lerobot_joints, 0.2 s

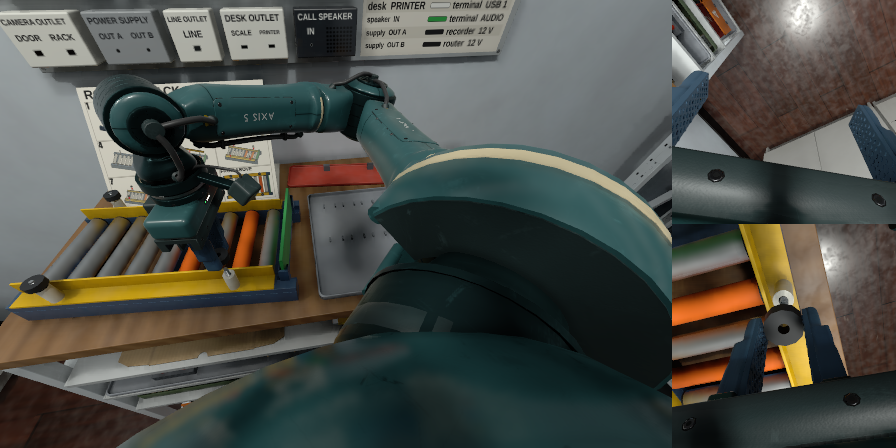R joints 88 47 -75 123 -84 102 -141, 362 -162 147, 0 0 -100, -62 79 0, 29. L joints -25 132 30 97 127 -84 25, 433 341 256, 0 0 -100, 0 100 0, 110. Torso joints 321. Base. Head -56 45. Camera 75 -67 451, 40 -58 -71, -83 -56 0
{"right_j1.pos": 87.8, "right_j2.pos": 46.9, "right_j3.pos": -75.4, "right_j4.pos": 123.1, "right_j5.pos": -83.9, "right_j6.pos": 101.8, "right_j7.pos": -141.4, "right_grip.pos": 26, "left_j1.pos": -24.7, "left_j2.pos": 131.7, "left_j3.pos": 29.9, "left_j4.pos": 97.3, "left_j5.pos": 126.9, "left_j6.pos": -84.2, "left_j7.pos": 25.1, "left_grip.pos": 100, "t1.pos": 320.6, "forward.pos": 0.0, "left.pos": 0.0, "turn_left.pos": 0.0, "pan.pos": -55.6, "tilt.pos": 45.0}

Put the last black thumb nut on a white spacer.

{"right_j1.pos": 86.1, "right_j2.pos": 47.4, "right_j3.pos": -76.3, "right_j4.pos": 123.6, "right_j5.pos": -86.0, "right_j6.pos": 100.5, "right_j7.pos": -141.8, "right_grip.pos": 14, "left_j1.pos": -24.6, "left_j2.pos": 131.7, "left_j3.pos": 29.9, "left_j4.pos": 97.3, "left_j5.pos": 126.9, "left_j6.pos": -84.2, "left_j7.pos": 25.1, "left_grip.pos": 100, "t1.pos": 320.6, "forward.pos": 0.1, "left.pos": 0.1, "turn_left.pos": 0.0, "pan.pos": -55.4, "tilt.pos": 45.0}
